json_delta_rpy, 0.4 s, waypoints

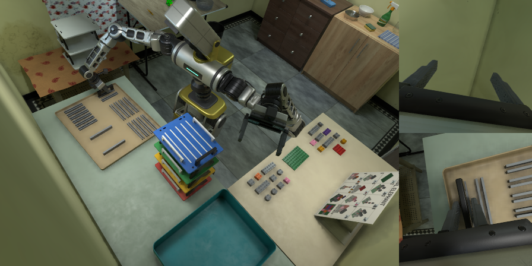R 282 -541 45, -42 3 -91, 9 100 0, 24. L 393 490 652, 93 34 -17, -34 94 0, 110. Base. Camera 876 558 1268, -51 -30 -81, -64 76 12

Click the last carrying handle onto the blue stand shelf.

{"right": {"position": {"x": -0.3, "y": -0.3, "z": -2.7}, "rotation": {"roll": -0.1, "pitch": -0.2, "yaw": 0.0}, "grip": 0.00}, "left": {"position": {"x": 0.2, "y": -0.1, "z": 0.0}}}
